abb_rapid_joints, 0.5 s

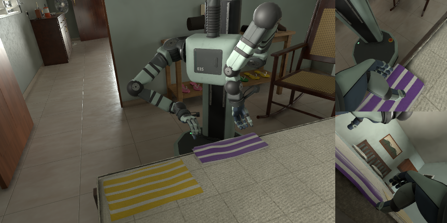R joints 60 29 48 120 -71 28 -144, 395 44 47, 54 52 -66, 49 44 75, 60, tips 13 3 104, 18 76 106, 4 76 105, -10 76 102. L joints 136 13 27 142 37 -14 -124, 274 242 73, 27 59 -76, 69 44 58, 57, tips 12 -5 104, 18 -74 105, 3 -74 105, -11 -75 102. Torso joints 442. Camera 1214 375 636, -77 -44 -47, -47 88 -7
T_ROB_R: MoveAbsJ [60.2,28.6,48.4,120.0,-70.8,27.8,-144.0], vmax, fine, tool0;
T_ROB_R: g_MoveTo 60.2;
T_ROB_R: Set_thumb [12.8,2.9,104.3];
T_ROB_R: Set_index [17.5,75.7,105.6];
T_ROB_R: Set_middle [3.8,75.8,105.4];
T_ROB_R: Set_ring [-10.2,76.0,102.5];
T_ROB_L: MoveAbsJ [136.4,13.3,27.2,142.2,37.2,-14.2,-124.0], vmax, fine, tool0;
T_ROB_L: g_MoveTo 56.8;
T_ROB_L: Set_thumb [12.1,-5.0,104.3];
T_ROB_L: Set_index [17.6,-74.5,105.1];
T_ROB_L: Set_middle [3.1,-74.5,105.3];
T_ROB_L: Set_ring [-10.7,-74.9,102.3];
Set_torso [441.5];

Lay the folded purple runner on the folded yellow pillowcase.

T_ROB_R: MoveAbsJ [43.5,24.3,63.8,118.3,-77.2,31.6,-162.1], vmax, fine, tool0;
T_ROB_R: Set_thumb [12.9,2.6,104.5];
T_ROB_R: Set_index [17.5,75.9,105.5];
T_ROB_R: Set_middle [3.3,76.4,105.3];
T_ROB_R: Set_ring [-10.3,76.3,102.5];
T_ROB_L: MoveAbsJ [130.2,3.3,37.2,144.1,41.9,-10.9,-109.6], vmax, fine, tool0;
T_ROB_L: g_MoveTo 59.6;
T_ROB_L: Set_thumb [12.2,-3.4,104.3];
T_ROB_L: Set_index [17.5,-75.6,105.1];
T_ROB_L: Set_middle [3.1,-75.8,105.3];
T_ROB_L: Set_ring [-10.6,-76.0,102.2];
